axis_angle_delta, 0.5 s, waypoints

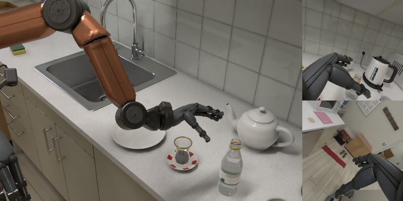R 589 80 393, 0 0 -100, 100 0 0, 81, tips 13 -10 103, 18 89 104, 3 89 105, -11 90 102. L 586 586 249, 86 37 -36, 34 -93 -13, 81, tips 13 10 103, 18 -89 104, 3 -90 105, -11 -90 102. Camera 993 2 772, -63 56 -54, 67 74 0

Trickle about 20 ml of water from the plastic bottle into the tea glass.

right position: 0.0 0.0 0.0
left position: -0.8 -1.2 -0.4; rotation: 0.06 -0.87 0.49 22.1; thumb: 0.0 0.0 0.0; index: 0.0 0.0 0.0; middle: 0.0 0.0 0.0
